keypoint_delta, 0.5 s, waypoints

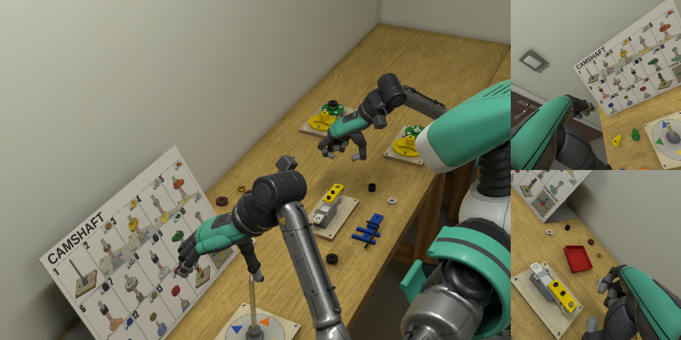R 176 925 1346, 0 100 0, -98 0 22, 24, tips 16 20 106, 16 74 108, 6 43 74, -10 40 66, -21 39 59. L -85 756 797, 0 100 0, 95 0 -32, 96, tips 15 12 123, 21 -106 124, 4 -106 125, -13 -107 122, -28 -104 102. Base. Camera 1059, -3 57 82, 100 4 0

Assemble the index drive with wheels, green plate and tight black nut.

R456546311505500513494500488t500500500i500500500m500500500r500500500l500500499 L500500500500500500500500500 B500500500
